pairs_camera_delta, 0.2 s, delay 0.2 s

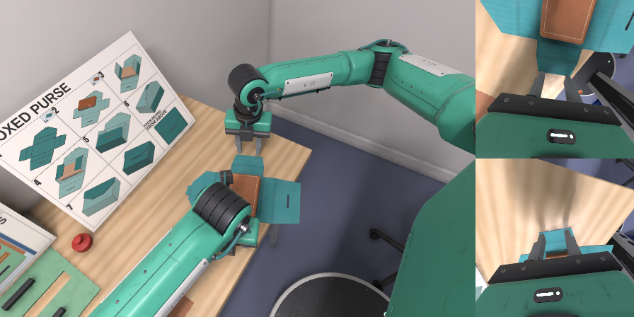R 30 -26 756, 4 63 77, 99 10 -13, 40. L -9 184 615, 7 49 87, 99 9 -14, 40. Base. Camera 645, -6 -56 -82

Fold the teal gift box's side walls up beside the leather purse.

R: position x=+0 y=+2 z=+0 rotation rx=+0.5 ry=+0.0 rz=-0.1 grip=+40 | L: position x=+1 y=-2 z=+2 rotation rx=-0.8 ry=-0.2 rz=+0.2 grip=+40 | base forward=+0 left=+0 turn_left=+0.0
